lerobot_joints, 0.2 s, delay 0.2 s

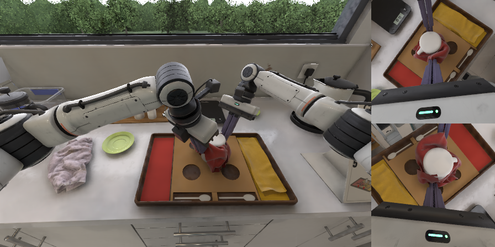R joints 82 24 -76 47 102 -102 -107, 548 -171 55, -29 33 -90, 74 67 0, 2. L joints 82 12 -73 100 72 -89 36, 460 -69 117, 25 -28 -93, -74 -67 0, 2. Torso joints 335. Base. Head -3 39. Camera 155 -4 465, 78 -4 -63, -5 -100 0
{"right_j1.pos": 82.2, "right_j2.pos": 23.9, "right_j3.pos": -75.8, "right_j4.pos": 47.0, "right_j5.pos": 102.3, "right_j6.pos": -101.6, "right_j7.pos": -106.8, "right_grip.pos": 1, "left_j1.pos": 82.3, "left_j2.pos": 12.2, "left_j3.pos": -73.0, "left_j4.pos": 99.7, "left_j5.pos": 72.0, "left_j6.pos": -88.8, "left_j7.pos": 35.8, "left_grip.pos": 1, "t1.pos": 334.8, "forward.pos": 0.0, "left.pos": 0.0, "turn_left.pos": 0.0, "pan.pos": -3.0, "tilt.pos": 39.0}

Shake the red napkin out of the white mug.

{"right_j1.pos": 82.0, "right_j2.pos": 24.0, "right_j3.pos": -76.1, "right_j4.pos": 47.1, "right_j5.pos": 101.8, "right_j6.pos": -101.1, "right_j7.pos": -106.8, "right_grip.pos": 0, "left_j1.pos": 77.7, "left_j2.pos": 18.0, "left_j3.pos": -74.6, "left_j4.pos": 108.3, "left_j5.pos": 66.9, "left_j6.pos": -85.0, "left_j7.pos": 38.3, "left_grip.pos": 0, "t1.pos": 334.5, "forward.pos": 0.0, "left.pos": 0.1, "turn_left.pos": 0.0, "pan.pos": -3.1, "tilt.pos": 39.0}
